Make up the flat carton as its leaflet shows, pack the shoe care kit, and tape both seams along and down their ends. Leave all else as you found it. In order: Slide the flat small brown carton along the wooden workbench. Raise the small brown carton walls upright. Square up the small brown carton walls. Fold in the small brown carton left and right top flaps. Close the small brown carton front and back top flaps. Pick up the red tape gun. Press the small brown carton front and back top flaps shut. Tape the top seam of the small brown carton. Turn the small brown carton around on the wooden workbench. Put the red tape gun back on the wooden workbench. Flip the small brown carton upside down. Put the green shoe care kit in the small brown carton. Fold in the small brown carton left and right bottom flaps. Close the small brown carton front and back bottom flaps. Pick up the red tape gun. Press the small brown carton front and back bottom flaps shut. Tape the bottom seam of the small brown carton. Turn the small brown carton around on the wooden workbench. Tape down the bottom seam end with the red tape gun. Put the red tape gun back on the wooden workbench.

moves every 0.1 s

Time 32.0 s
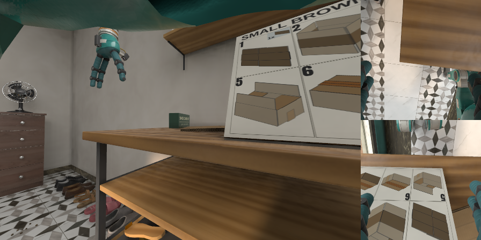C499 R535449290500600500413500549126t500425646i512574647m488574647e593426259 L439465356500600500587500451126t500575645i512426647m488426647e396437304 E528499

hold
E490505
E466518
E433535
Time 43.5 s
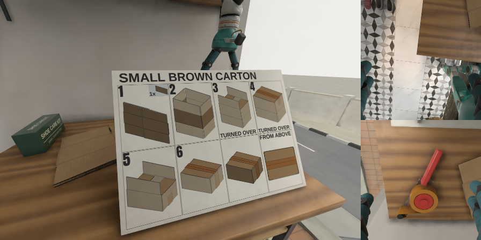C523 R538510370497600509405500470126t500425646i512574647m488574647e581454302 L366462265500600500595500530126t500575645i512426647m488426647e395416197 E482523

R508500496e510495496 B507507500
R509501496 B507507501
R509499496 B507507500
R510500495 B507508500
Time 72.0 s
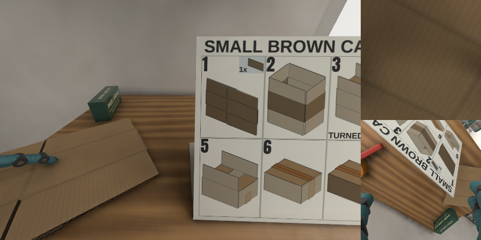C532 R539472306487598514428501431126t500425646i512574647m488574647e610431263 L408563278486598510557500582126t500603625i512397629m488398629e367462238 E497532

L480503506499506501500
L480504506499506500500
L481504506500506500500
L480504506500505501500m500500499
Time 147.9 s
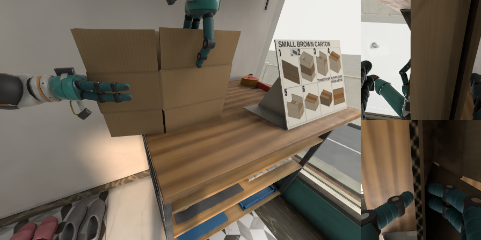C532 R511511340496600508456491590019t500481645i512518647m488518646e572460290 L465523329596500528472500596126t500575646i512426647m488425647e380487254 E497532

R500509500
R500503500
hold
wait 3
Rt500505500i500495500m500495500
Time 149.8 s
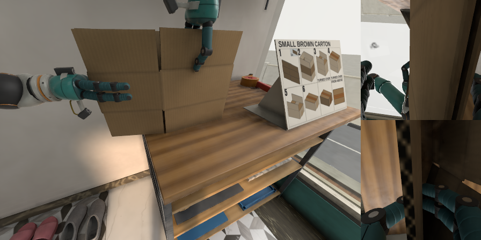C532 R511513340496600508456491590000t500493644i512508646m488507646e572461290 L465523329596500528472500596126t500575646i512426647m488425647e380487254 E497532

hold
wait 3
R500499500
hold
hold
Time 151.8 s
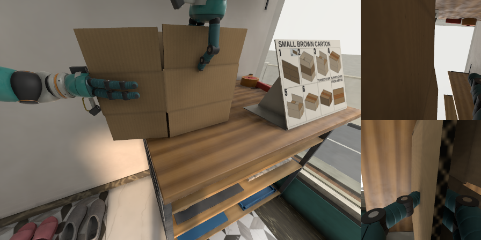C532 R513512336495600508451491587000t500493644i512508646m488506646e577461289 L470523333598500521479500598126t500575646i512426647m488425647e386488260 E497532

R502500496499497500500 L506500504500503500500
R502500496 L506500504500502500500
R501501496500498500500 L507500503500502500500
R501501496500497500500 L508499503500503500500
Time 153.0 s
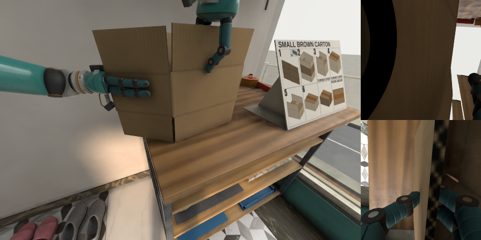C532 R517513331496600508443491582000t500493644i512508646m488506646e583461287 L477523336600500509491500600126t500575646i512426647m488427647e396489268 E497532

R500500496 L512500502500503500500m500499499
R500500496500498500500 L512500503
R499500497
L505500500500500500500
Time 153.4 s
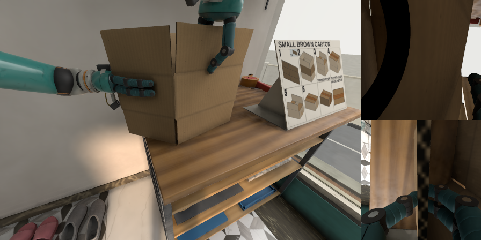C532 R518513330495600508441491580000t500493645i512507646m488506646e584461287 L480523337600500506494500600126t500575646i512426647m488426646e399490270 E497532

hold
L503500500
hold
R498500498500499501500 L504500500500501500500
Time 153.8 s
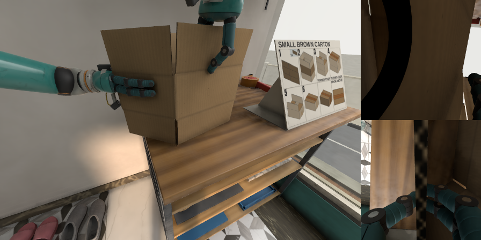C532 R518513330495600508441491580000t500493645i512507646m488506646e584461287 L481523337600500506494500600126t500575646i512426647m488426646e400490271 E497532

R499500497500498501500 L505500501m500499500
R500500496 L506500501500502500500
R500500496499498500500 L505500501
R500499496 L504500501501502500500m500501501
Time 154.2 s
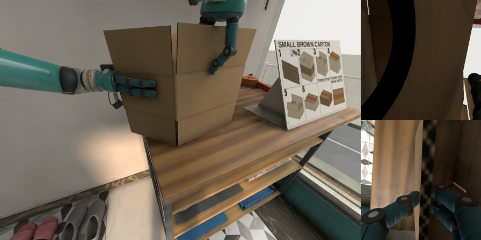C532 R519513328495600507439491579000t500493645i512508646m488506646e585462286 L482523337600500502498500600126t500575646i512425646m488425646e402490272 E497532

R500499496500498500500 L504499502
R501500496500497500500 L504499502500501499500
R501500496 L504499502500502499500m500502501
R500500496500498500500 L505499502500502500500
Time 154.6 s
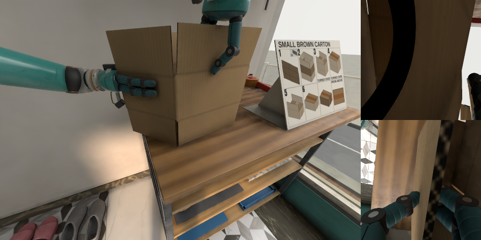C532 R519513327495600507437491577000t500492645i512509647m488505646e587462286 L483523338600500499501500600126t500575646i512425646m488424646e406491273 E497532

R500500496500498500500 L505500502500501500500m500503501
R500500496500497500500 L505500501500501500500i500502501
R500500496t500525485i500476487m500485492 L506499501500502500500i500503501
R500500496500497500500 L507499501m500504501
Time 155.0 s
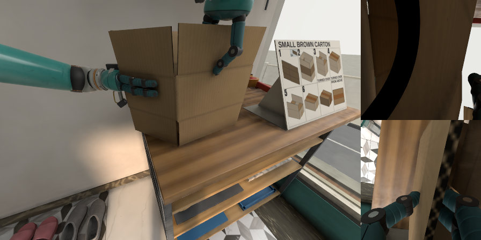C532 R520513325495600507435491576000t500492645i512509647m488505645e588462285 L485523338600500495505500600126t500575646i512424646m488424646e409491275 E497532

R501500496 L507499501500501500500
R500500495499497501500 L507498502500501500500i500504502m500505502
R500500495499497501500 L507499502500501500500m500506503
R500500495500497500500 L507499503500501499500i500505502
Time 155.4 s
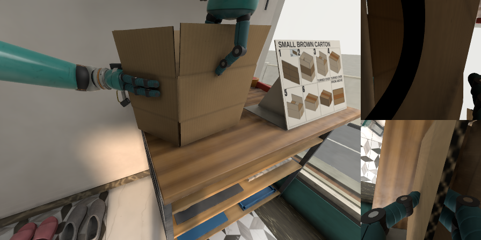C532 R521513324494600507433491574000t500492645i512510647m488504645e590462284 L487523338600501492508500600126t500575646i512423646m488423645e412491276 E497532

R499500495500497500500 L508499502500501499500i500506502m500508503
R499500495 L508499502500501500500i500507502
R499500494499497500500i500474486m500486493 L509499503i500508503m500510504
R499500494499496500500 L510499503499500500500
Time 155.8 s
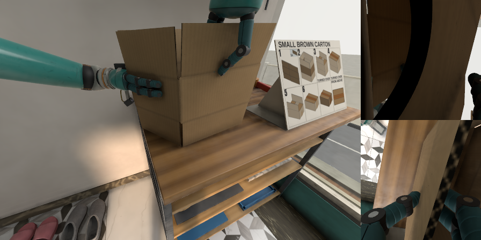C532 R522512323495600507432491573000t500492645i512510647m488504645e591461284 L489523338599501488512499599126t500575646i512423645m488422645e417492277 E497532

R499501495 L510499503499500500500i500509504m500512504
R499501495500497501500 L510498503500500499500i500510504
R498501494500496501500 L510498503500500499500i500511505m500514505
R498501494 L511498503i500512505m500515506
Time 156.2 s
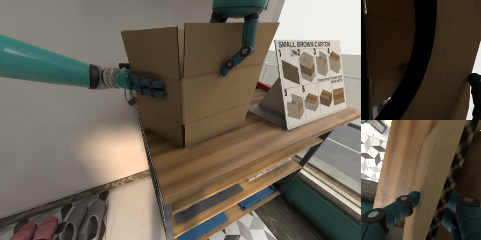C532 R523512321494600507430491571000t500492645i512510647m488504645e593462283 L492523337599501484516499599126t500575646i512421645m488421644e422493279 E497532

R498501494499496501500 L512498503499499500500i500513505m500517506
R497501494 L512498503499499499500i500515505m500518506
R497501494499496500500i500473485m500488494 L512498504499499499500i500516506m500520507
R495501494 L511498504t500499500i500517506m500521507
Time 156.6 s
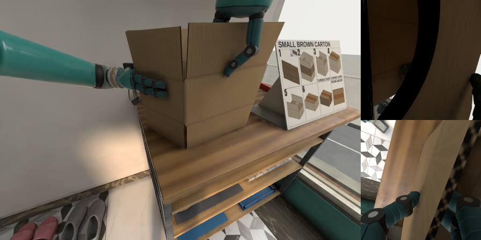C532 R525512320495600507428492569000t500492645i512510647m488503645e594462283 L494523337598501480520499598126t500577645i512421645m488420644e428494280 E497532

Li500517506m500522507
Lt500497501i500519506m500523508
Li500520506m500524508
Lt500505497i500495497m500501500
Rm500490495 Lt500513492i500484491m500484490
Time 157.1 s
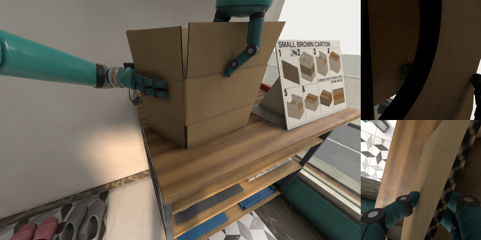C532 R525512320495600507428492569000t500492645i512510647m488503645e594461283 L494523336598501480521499598126t500578644i512420644m488419644e429494280 E497532

Lt500518487i500481488m500481488
L503500504t500516488i500482487m500482487
Lt500507495i500485488m500486489
Lt500501500i500489490m500489490
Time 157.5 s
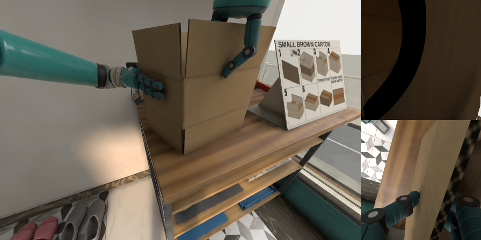C532 R523513319494600506427491568000t500492645i512510647m488504645e594462283 L496523338598500482518500598126t500596632i512399631m488399630e428494280 E497532

R500500500 Lt500498502i500492492
Li500498498m500499499
hold
hold
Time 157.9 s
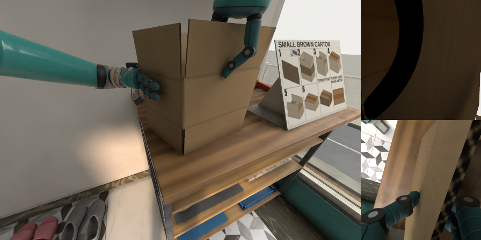C532 R523513319494600506427491568000t500492645i512510647m488504645e594462283 L496523338599500483517500599126t500595633i512391623m488392624e427494280 E497532

L503504501501500505500
L505507502502500510500
L506508502502500512500
L505508501502499512500t500499500i500507506m500504503
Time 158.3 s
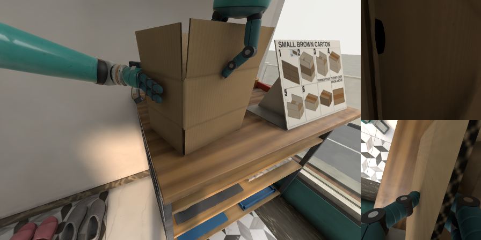C532 R523513319494600506427491568000t500492645i512509647m488504645e594462283 L497525339598511484517500599126t500595633i512392623m488392624e426491280 E497532

L504509501502499512500i500506506m500503503
L504508501502500512500m500504503
L505508501502500512500i500501501m500507505
L504508502502500512500m500507505
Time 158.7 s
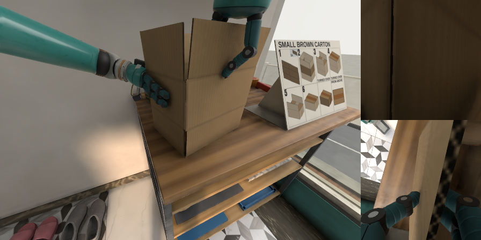C532 R523513319494600506427492568000t500492645i512509646m488505646e594462283 L499529339595529485516500599126t500594633i512397629m488398629e423485281 E497532

L504507502501499512500m500505505
L504507502501499512500m500504504e503482504
L503507502502499512500m500505505
L504507502502499512500m500503503
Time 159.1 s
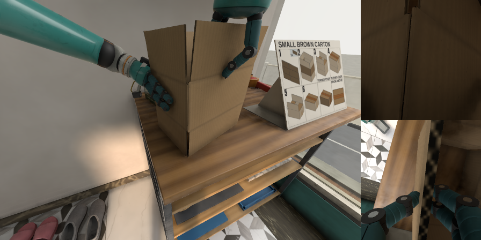C532 R523513319494600506427492568000t500492645i512508646m488505646e594462283 L499533340588545486516501599126t500594633i512398629m488398629e424478283 E497532

Rm500487493 L503507503502499512500
L504506503502499512500m500503503
L504505502502499510500
L505504502502499507500m500502502
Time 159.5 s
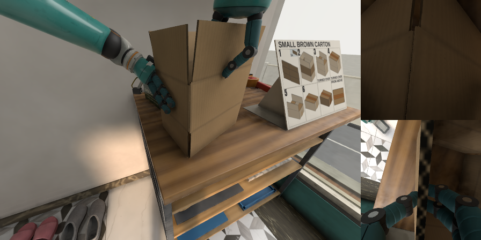C532 R523513319494600506427492568000t500492645i512508646m488506646e594462283 L500535341580559487515501599126t500594633i512398629m488396628e427473284 E497532

Lm500498498
L504501501501499502500m500498497
hold
Lm500499499
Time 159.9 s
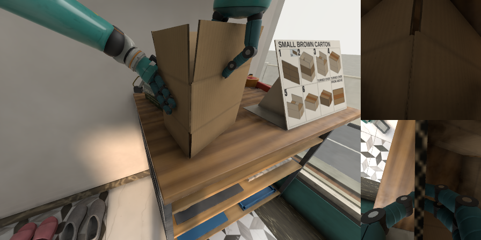C532 R523513319494600506427492568000t500492645i512507646m488506646e594462283 L501536341578561488515500599126t500594633i512398629m488394625e428472284 E497532

Lm500498498
L503501500501500502500
L504502499501501504500m500501500
L504503499501501505500
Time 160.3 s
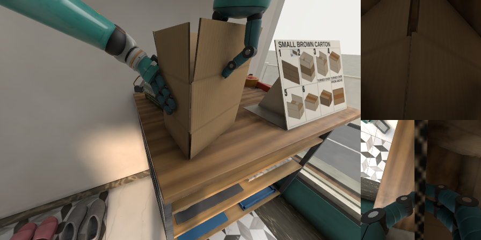C532 R523513319494600506427492568000t500492645i512507646m488506646e594462283 L501536341576564488516500599126t500594633i512398629m488392624e429471284 E497532

L503502499501501505500m500501500
L504502500501501505500m500498498
L505502500501501505500
L504502499501501505500m500498498
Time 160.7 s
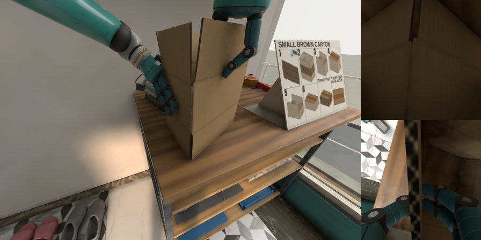C532 R523513319494600506427492568000t500492645i512507646m488506646e594462283 L502537341572568487517500598126t500594633i512398629m488394625e432469285 E497532

L503501499501501504500m500501500
L503501499500501503500m500501501
Rt500526484i500478487m500484493 Lt500501500m500503503
Li500499499
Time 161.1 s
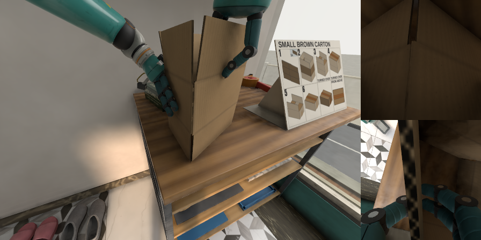C532 R523513319494600506427492568000t500492645i512506646m488507646e594462283 L503538341568572486519500598126t500594633i512398629m488394625e434468285 E497532

Lt500501499m500503503
L500500499
L495499497m500503502
L487498495t500501500m500502502
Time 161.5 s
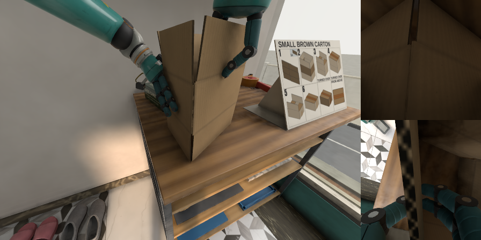C532 R523513319494600506427491568000t500492645i512506646m488507646e594462283 L501538340568572486519501598126t500595632i512397628m488398629e433468285 E497532

L483497493m500501500
L482496493m500499499
L481496494
L481496494
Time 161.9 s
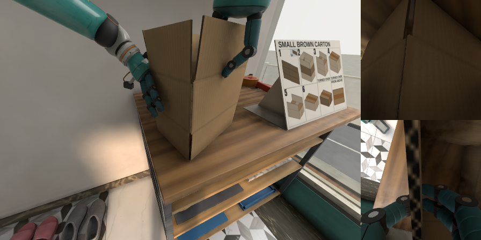C532 R523513319494600506427491568000t500493645i512507646m488506646e594462283 L493536337568572487519500598126t500596632i512397628m488397628e424464284 E497532

L481497494
L480497493m500499500
L480497493e485490495
L482497494
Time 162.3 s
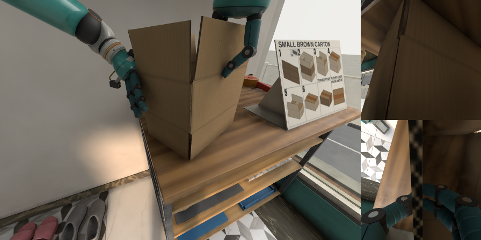C532 R523513319494600506427491568000t500493645i512507646m488506646e594462283 L484535334568572487519500598126t500596632i512397628m488396627e416460281 E497532

L489498497m500501501
L496499499
hold
hold
L495500495
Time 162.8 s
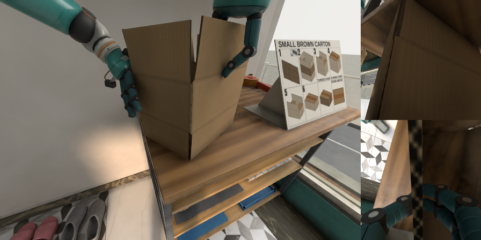C532 R523513319494600506427491568000t500493645i512507646m488506646e594462283 L482534334568572487519500598126t500596632i512397628m488396628e414459281 E497532

L490500490
L487500488
Ri500478488m500483492 L487500488
L487500488
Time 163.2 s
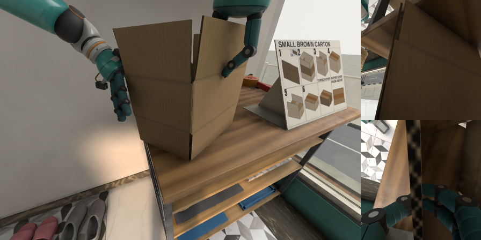C532 R523513319494600506427491568000t500493645i512507646m488506646e594462283 L478534329568572487519500598126t500596632i512397628m488396628e408457278 E497532

L488499489
L493499494
hold
L500500500
hold
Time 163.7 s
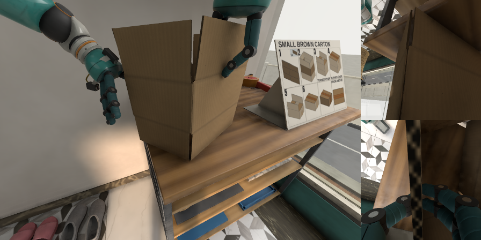C532 R523513319494600506427491568000t500493645i512507646m488506646e594462283 L474534326568572487519500598126t500596632i512397628m488396628e405455276 E497532

L501501500500499500500
L505504498500496500500
L510507497500492500500
L514507497500490500500
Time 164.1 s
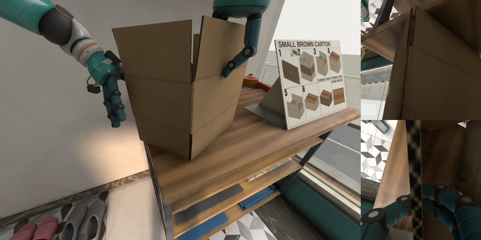C532 R523513319494600506427491568000t500493645i512507646m488506646e594462283 L476536326569572491513500599126t500596632i512397628m488396628e404455276 E497532

L515507499500490500500
L515505505500495500500
L516502512500501500500
L515501515500503500500
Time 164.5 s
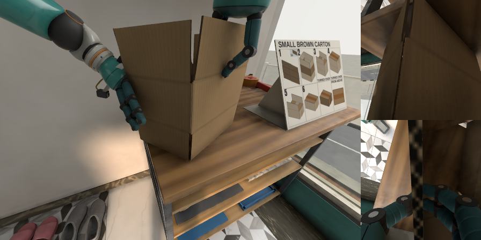C532 R523513319494600506427491568000t500493645i512507646m488506646e594462283 L483538328569572496506500600126t500596632i512397628m488396628e408456278 E497532

L515501514500503500500
R499500499m500483491 L515501512500504500500
R498500498 L515501511500504500500
R498500497 L515501509501503500500
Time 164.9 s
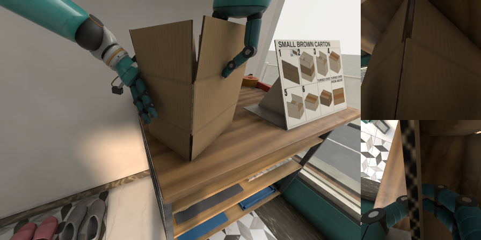C532 R523513319494600506427492568000t500493645i512507646m488506646e594462283 L488538333569572492511501599126t500596632i512397628m488396628e416460281 E497532

R497500496 L514502507501503501500
R497500496i500479489m500482491 L514503507500503503500
R497500496 L514503506500503504500
R498500497 L513503504501503504500
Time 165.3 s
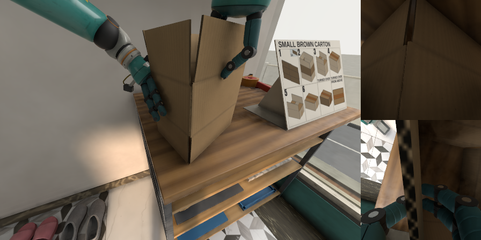C532 R522513317494600506427491568000t500493645i512506646m488507646e593462283 L495539336567574489516501599126t500596632i512397628m488396628e424463284 E497532

R498499497 L512503503501503505500
R497499497 L512503502501504505500
R498500497 L512502502501505505500
R498500497 L512502501502506505500
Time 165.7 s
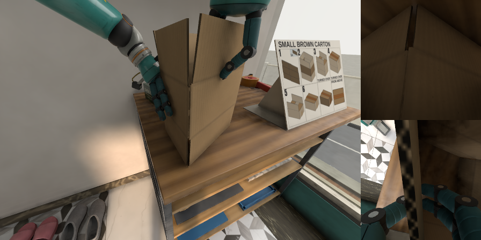C532 R521513315494600506427491568000t500493645i512506646m488507646e593462283 L499539337561578486522501598126t500596632i512397628m488396628e432464285 E497532

R498500497 L512502500502506505500
R498500497 L511502499501505505500
R499500498 L510503499501504504500
R499500498 L510503499502504504500
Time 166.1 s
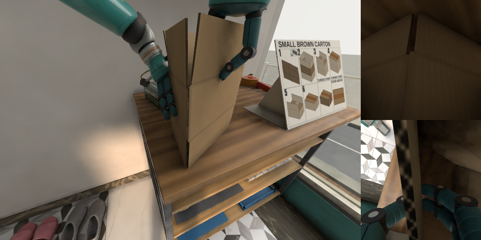C532 R520513314494600506427491567000t500493645i512506646m488507646e593462283 L504540337556581482529501596126t500596632i512397628m488396628e440465286 E497532

R498500498 L510503498502505504500
L511502498502505504500
R500499500 L511502499501504504500m500501500
Rt500525484i500481490m500482490 L507502500501502503500
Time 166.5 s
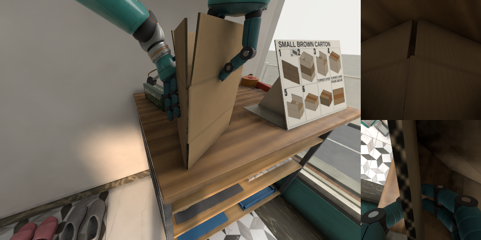C532 R520513313494600506427492568000t500492645i512506646m488507646e593462283 L508541337550584480536501593126t500596632i512397628m488396627e447467285 E497532

Lm500502501
L501501500m500501501
Lm500497497
L500501500m500496497
R501500501 L495500500500497498500m500499500
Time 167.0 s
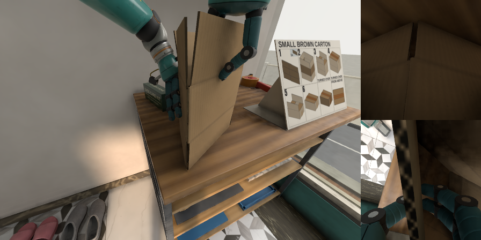C532 R520513313494600506427491568000t500493645i512506646m488507646e593462283 L508541337550585480537501593126t500596632i512397628m488394626e448467285 E497532

R502500502 L489499501499494496500
R503500503 L483498500499492495500m500503503e473489500
R504500503 L481497498499491494500
R504500502 L480496497499491493500
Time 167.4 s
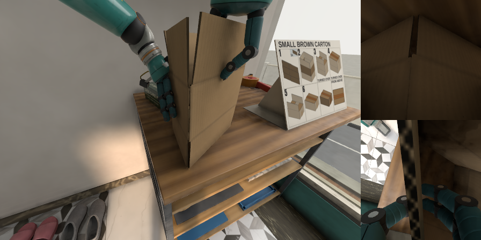C532 R521513314494600506427491568000t500493644i512506646m488507646e594462283 L502540337558580484526500596126t500596632i512397628m488396627e437463285 E497532

R503500502 L481497495498491493500
R502500502 L481497494499493494500
R502500502 L481498492499495494500
R503500502 L480498489499495495500
